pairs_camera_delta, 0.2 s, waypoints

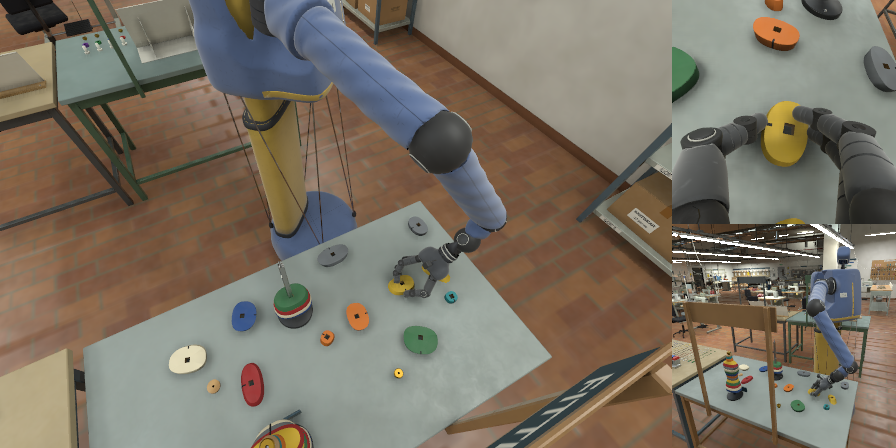R 231 206 1130, -64 60 49, -46 -80 38, 42, tips 0 -33 175, 15 20 174, -15 42 178. Base. Camera 1076, -1 -57 -82

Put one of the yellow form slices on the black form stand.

position x=+0 y=-1 z=-2 rotation rx=+0.2 ry=-0.3 rz=+0.2 grip=-15 thumb thumb_x=+0 thumb_y=+20 thumb_z=-5 index index_x=+0 index_y=-2 index_z=-1 middle middle_x=+0 middle_y=-27 middle_z=-6 | base forward=+0 left=+0 turn_left=+0.0
